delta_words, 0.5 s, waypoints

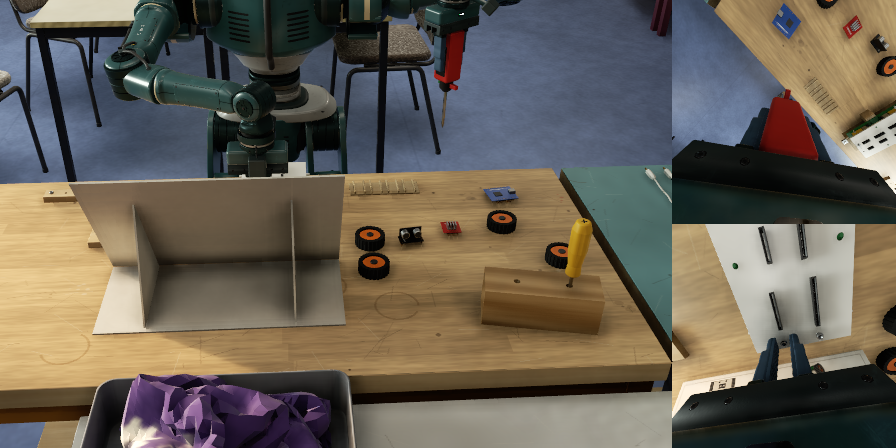R -146 765 1283, 0 100 0, 100 0 6, 17. L 232 581 1540, 0 100 0, -79 0 -61, 42. Base. Camera 844, 0 54 84, 100 0 0

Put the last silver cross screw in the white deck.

R left 5 up 15 away 2 tipaway 0 L up 1 close 10 B500500500
